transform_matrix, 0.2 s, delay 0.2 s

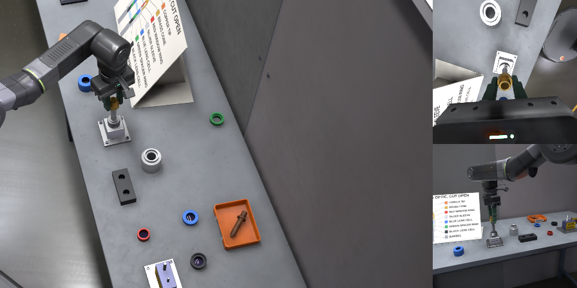R 576 382 152, -1 0 -100, -88 -47 1, 30. Camera 510 -647 1582, 19 51 -84, 98 -18 12
matrix: 0.472 -0.881 -0.006 0.576 -0.881 -0.472 -0.003 0.382 0.000 0.006 -1.000 0.152; gripper: 0.030

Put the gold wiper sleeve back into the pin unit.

matrix: 0.472 -0.882 -0.005 0.576 -0.882 -0.472 -0.002 0.382 0.000 0.005 -1.000 0.148; gripper: 0.000
